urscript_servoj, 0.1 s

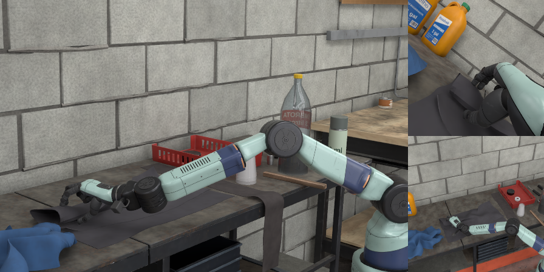R joints -2 63 10 49 64 -34 -65, 920 0 941, 64 -27 -72, 66 -28 69, 50, tips 15 14 125, 24 79 126, 6 79 125, -10 40 67, -22 39 59. Camera 687 1647 1524, -7 -97 -22, -100 7 2
servoj([-0.0325, 1.1037, 0.1827, 0.8557, 1.1197, -0.6004, -1.1370])
rq_move(123)
set_thumb([0.015, 0.014, 0.125])
set_index([0.024, 0.079, 0.126])
set_middle([0.006, 0.079, 0.125])
set_ring([-0.010, 0.040, 0.067])
set_little([-0.022, 0.039, 0.059])

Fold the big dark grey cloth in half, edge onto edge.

servoj([-0.0252, 1.1369, 0.1878, 0.7890, 1.1480, -0.5790, -1.1849])
set_ring([-0.010, 0.041, 0.066])
